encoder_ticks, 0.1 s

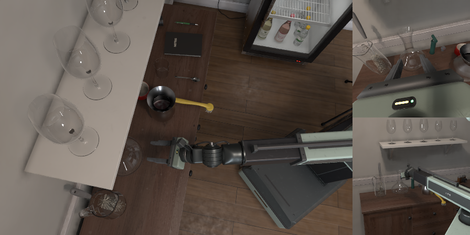R joints 30 164 -24 -34 26, 797 -497 217, 60 -61 -51, -70 -71 3, 55. Torso joints 649. Camera 864 -254 1222, -21 -29 -93, -83 56 1
2388,164,1771,1658,2349,55,649

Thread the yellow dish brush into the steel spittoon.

2429,146,1853,1617,2258,55,649
